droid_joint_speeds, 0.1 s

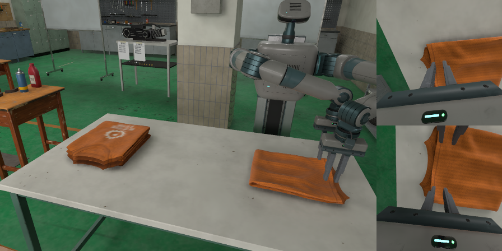R joints 98 -9 -106 86 -87 75 -85, 535 184 74, 11 -2 -99, -1 -100 2, 25. L joints 95 28 -105 79 101 -81 49, 684 181 74, -8 -2 -100, 0 -100 2, 23. Torso joints 656. Base. Camera 1584 -109 627, -88 -25 -41, -28 96 1

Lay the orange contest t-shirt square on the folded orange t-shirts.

[-0.05, -0.13, 0.00, -0.19, 0.11, 0.09, -0.09, 0.77, -0.04, 0.10, 0.03, -0.01, -0.02, 0.14, -0.12, 0.79, -0.003, 0.000, 0.000, 0.00]
